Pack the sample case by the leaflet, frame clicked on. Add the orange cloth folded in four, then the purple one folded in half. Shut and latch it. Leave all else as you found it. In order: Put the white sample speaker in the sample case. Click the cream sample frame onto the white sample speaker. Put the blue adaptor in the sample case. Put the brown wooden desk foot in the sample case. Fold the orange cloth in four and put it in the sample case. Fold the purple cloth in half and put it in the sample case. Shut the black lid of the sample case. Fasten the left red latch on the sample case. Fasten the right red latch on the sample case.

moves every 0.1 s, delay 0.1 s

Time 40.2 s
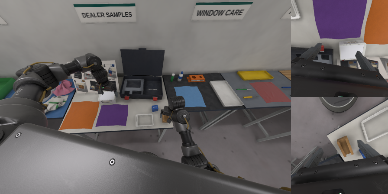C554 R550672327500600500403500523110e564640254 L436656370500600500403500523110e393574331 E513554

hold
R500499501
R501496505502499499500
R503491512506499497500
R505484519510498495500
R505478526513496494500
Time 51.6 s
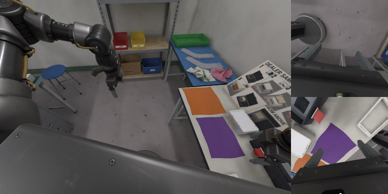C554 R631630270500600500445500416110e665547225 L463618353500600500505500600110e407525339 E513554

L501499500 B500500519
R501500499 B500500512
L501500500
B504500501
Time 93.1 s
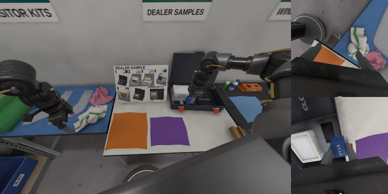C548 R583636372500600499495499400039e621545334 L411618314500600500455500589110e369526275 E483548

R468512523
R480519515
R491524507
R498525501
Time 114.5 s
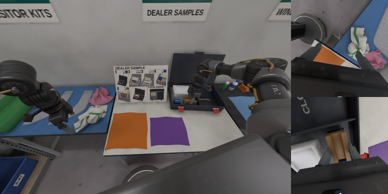C548 R595653378494599490493490401050e620557335 L410618314500600500455500589110e369527276 E483548

R502503503e495501505
R505502503
R503502502502500498500
R501504500505500497500
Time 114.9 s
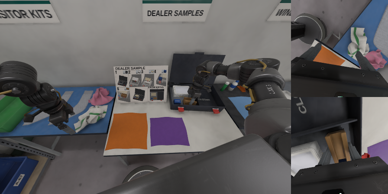C548 R596656379492599488494488401050e618558336 L411619314500600500455500589110e369527276 E483548

R500507499507500495500
R500510499507500496500
R499509499505500497500
R499506499502500499500
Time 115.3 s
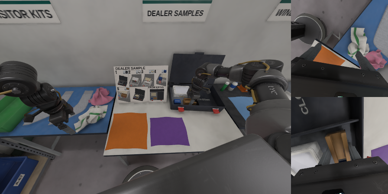C548 R595659379499600498493497400050e621559334 L411619314500600500455500589110e369527276 E483548

R499502499
hold
hold
hold
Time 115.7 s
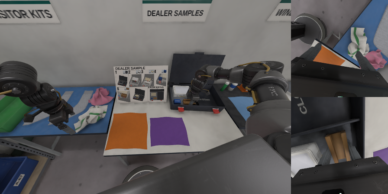C548 R595660379499600499493499400050e621559334 L410619314500600500455500589110e369527276 E483548

R499500499499500500515
R499500499499500500512
hold
hold
R501495501 L508502503500503500460
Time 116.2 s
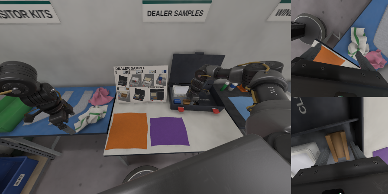C548 R595660379499600498493498400061e621559334 L411619314500600500455500589110e369527276 E483548

R501485501 L523504508500508500460
R500473500 L539507513500513500460
R497463498 L552510518500517500460
R484466491 L559512520500520500460e547504542
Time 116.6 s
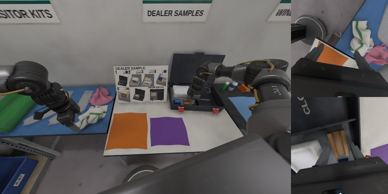C548 R595651379499600498493498400062e624554333 L422621318500600500468500595082e380529288 E483548

R464479480500499500500e499489501 L559514520500521500470e551505540
R449491471e491494508 L550520517500518500500
R442496469500499500500e484498513 L537528512500513499500
R440500467500498500500e477502516 L521536507500507499500
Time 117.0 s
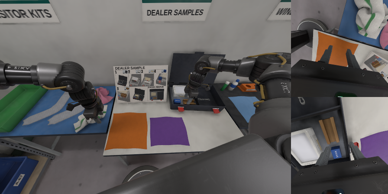C548 R578643370499600499494499400062e620551335 L445628326499600500496500600045e398533302 E483548

R440500467e470499519 L509540504
R441500467500499500482e462494521 L502542501501500500500
R442500468500499500500e456493522 L499542500
R442499467 L499540500
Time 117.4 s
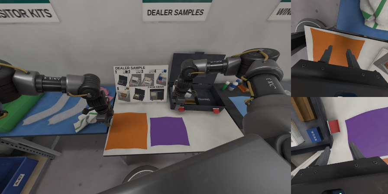C548 R553642356500600500496500400062e605548344 L450645328500600499500501600045e403546306 E483548

R442499468499498501500 L499535500
R442501468e441495516 L500526499
R441500468500499500500e432492513 L500512500
R443500468501499500500e434499508
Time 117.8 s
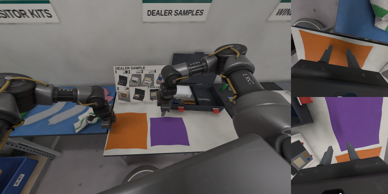C548 R528643342499600499498499400044e579548351 L450659328500600500500500600045e404555306 E483548

R444503468500498500500e435504503
R452513473
R466526481
R481533489 L501500500
